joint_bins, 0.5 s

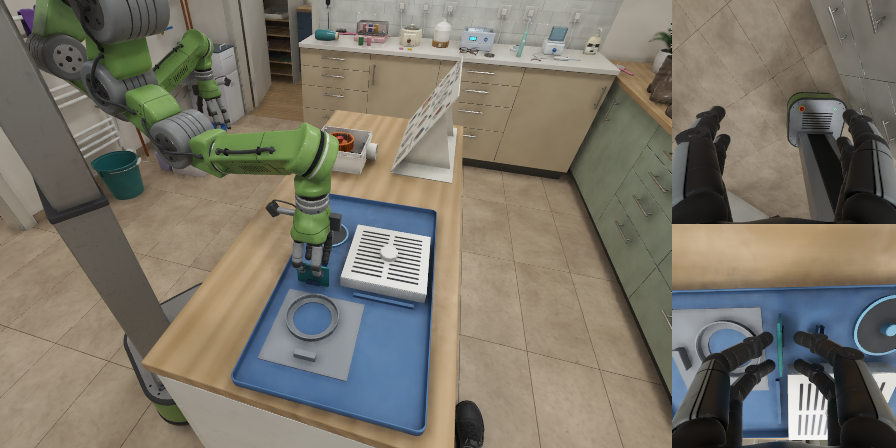R joints 70 -30 78 58 129 136 24, 204 -545 64, -1 0 -100, 82 57 0, 22, tips 19 -19 146, 18 19 146, -18 19 146, -18 -19 146. L joints 14 -32 55 92 65 -154 142, 373 267 56, 0 0 -100, 0 -100 0, 126, tips 18 74 147, 18 -74 147, -18 -74 147, -18 74 147. Torso joints 789. Base. Camera -90 -942 581, 51 58 -64, 76 -65 1

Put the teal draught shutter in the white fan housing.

128 129 127 128 128 127 128 24 128 132 128 128 124 128 128 125 128 128 131 128 128 128 128 128 128 128 128 255 128 128 128 128 128 128 128 128 128 128 128 128 128 128 128 128
